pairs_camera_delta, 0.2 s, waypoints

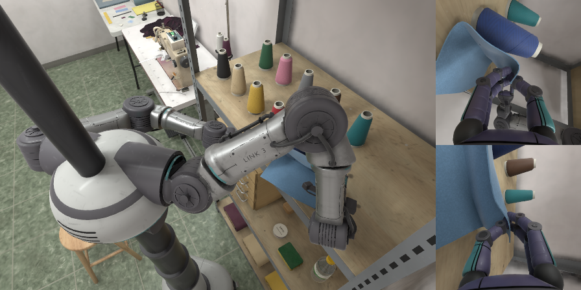R 282 74 604, 45 -48 75, 13 -80 -59, 0, tips 0 -1 96, 8 2 97, -8 0 97. L 159 3 679, 99 16 -1, 13 -80 -59, 0, tips 0 3 97, 8 -2 97, -8 1 96. Camera 613, -8 -64 -77

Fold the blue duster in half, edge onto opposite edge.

R: position x=-4 y=+8 z=+1 rotation rx=+0.1 ry=+0.0 rz=+0.0 thumb thumb_x=+0 thumb_y=+31 thumb_z=-33 index index_x=+0 index_y=-26 index_z=-21 middle middle_x=+0 middle_y=-27 middle_z=-22 | L: position x=-4 y=+7 z=+0 thumb thumb_x=+0 thumb_y=-19 thumb_z=-12 index index_x=+0 index_y=+15 index_z=-9 middle middle_x=+0 middle_y=+12 middle_z=-7
